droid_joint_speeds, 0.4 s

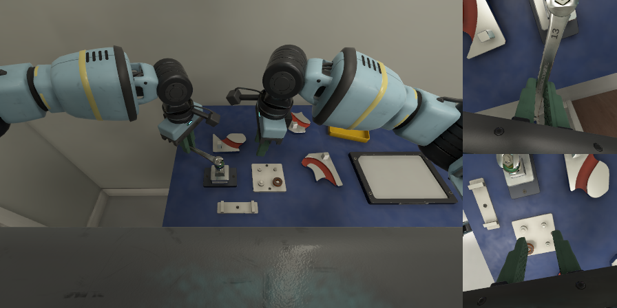R joints 87 27 -77 102 79 -93 -18, 443 -74 136, 0 10 -100, 100 2 1, 34. L joints 101 28 -101 95 87 -79 -54, 473 120 94, 0 1 -100, -85 52 0, 12. Torso joints 497. Base. Head 0 54. Camera 114 0 552, 59 0 -81, 0 -100 0

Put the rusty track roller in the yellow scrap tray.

[-0.08, 0.34, 0.11, 0.37, 0.08, 0.06, 0.06, 0.66, 0.00, 0.00, 0.00, 0.00, 0.00, 0.00, 0.00, 1.00, 0.000, 0.000, 0.000, 0.000, 0.00, 0.00]
